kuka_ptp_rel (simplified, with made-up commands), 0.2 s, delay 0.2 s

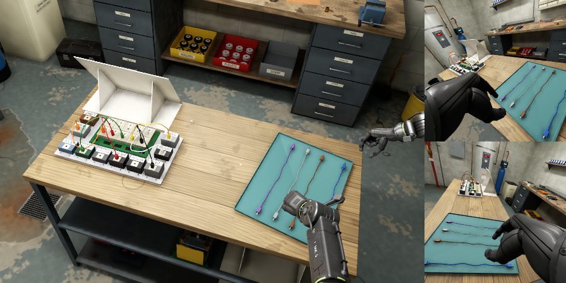R joints 127 44 -146 105 79 -18 78, 576 -171 269, 1 43 -90, 100 -1 0, 13, tips 12 21 104, 13 58 105, 5 36 63, -9 34 56, -18 33 50. L joints 103 55 -111 105 74 -38 68, 577 173 267, 0 -43 -90, -100 0 0, 14, tips 13 -21 104, 12 -58 105, 5 -36 62, -8 -34 55, -18 -33 50. Torso joints 846. Base. Camera 311 797 1214, 49 -46 -74, -65 -76 5

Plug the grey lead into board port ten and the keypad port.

R: PTP_REL {A1 0.00, A2 -0.04, A3 0.02, A4 0.00, A5 -0.03, A6 -0.02, A7 0.06}
R: GRIP(13.6)
L: PTP_REL {A1 0.00, A2 0.04, A3 -0.01, A4 0.00, A5 0.04, A6 0.02, A7 -0.06}
L: GRIP(14.1)
SET_base({forward 16.3, left -52.4, turn_left 3.67})
